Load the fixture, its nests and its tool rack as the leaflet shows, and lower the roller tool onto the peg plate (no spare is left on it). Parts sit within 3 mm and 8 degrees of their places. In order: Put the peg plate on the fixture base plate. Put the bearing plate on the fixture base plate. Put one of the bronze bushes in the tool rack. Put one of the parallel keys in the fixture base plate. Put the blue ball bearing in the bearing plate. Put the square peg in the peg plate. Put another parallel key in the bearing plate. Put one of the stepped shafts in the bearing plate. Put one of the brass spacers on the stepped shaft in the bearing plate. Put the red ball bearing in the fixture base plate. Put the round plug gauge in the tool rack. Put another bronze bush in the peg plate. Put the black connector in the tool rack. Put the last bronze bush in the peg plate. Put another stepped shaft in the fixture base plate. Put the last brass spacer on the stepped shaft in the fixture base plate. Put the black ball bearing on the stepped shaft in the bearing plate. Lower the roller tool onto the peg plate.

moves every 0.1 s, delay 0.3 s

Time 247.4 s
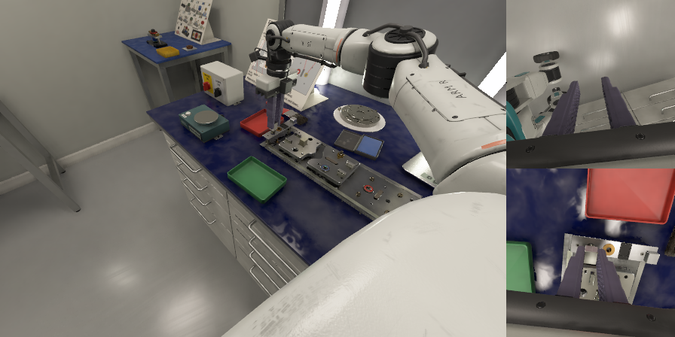C544 R513604402500600500573500568019e553531339 L409580253500600501445499583035e375522187 E466546

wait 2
R500500500
R500501500
R500503500
R500503501
R500503500
R500502499
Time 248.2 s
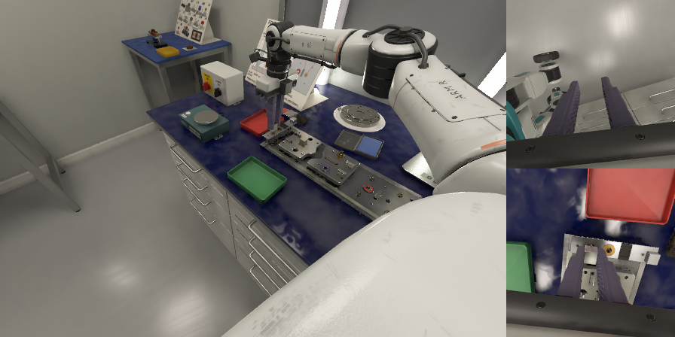C544 R513605402500600500573500568019e553532339 L409580253500600501445499583035e375522187 E466546

hold
R500501499
hold
hold
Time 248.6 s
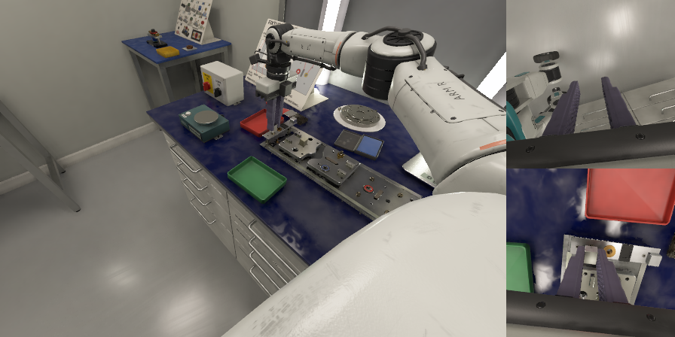C544 R513606402500600500573500568019e553532339 L409580253500600501445499583035e375522187 E466546

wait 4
R500501500
R500502500
R500503500
hold
R500502500
